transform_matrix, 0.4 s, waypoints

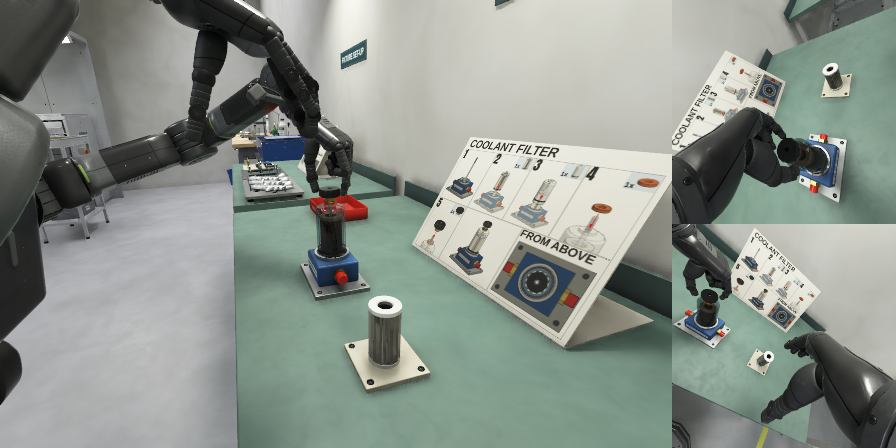R 461 -136 1170, 0 0 -100, 100 0 0, 96, tips 15 -12 123, 21 106 124, 4 106 125, -13 107 122, -28 104 102. L 606 91 1046, 0 1 -100, -67 74 1, 30, tips 15 -15 125, 15 -78 126, 6 -43 74, -10 -40 66, -22 -39 59. Camera 440 -517 1183, 27 91 -32, 96 -29 -3
right matrix: 0.000 1.000 -0.003 0.461 1.000 0.000 0.000 -0.136 0.000 -0.003 -1.000 1.170; gripper: 0.096; thumb: 0.015 -0.012 0.123; index: 0.021 0.106 0.124; middle: 0.004 0.106 0.125; ring: -0.013 0.107 0.122; little: -0.028 0.104 0.102
left matrix: -0.744 -0.668 -0.001 0.606 -0.668 0.744 0.009 0.091 -0.005 0.008 -1.000 1.046; gripper: 0.030; thumb: 0.015 -0.015 0.125; index: 0.015 -0.078 0.126; middle: 0.006 -0.043 0.074; ring: -0.010 -0.040 0.066; little: -0.022 -0.039 0.059

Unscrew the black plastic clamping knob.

right matrix: 0.000 1.000 -0.002 0.461 1.000 0.000 -0.001 -0.136 -0.001 -0.002 -1.000 1.170
left matrix: -0.743 -0.669 -0.001 0.607 -0.669 0.743 0.009 0.091 -0.006 0.008 -1.000 1.046; gripper: 0.021; thumb: 0.015 -0.021 0.125; index: 0.015 -0.072 0.126; middle: 0.006 -0.044 0.074; little: -0.021 -0.039 0.059
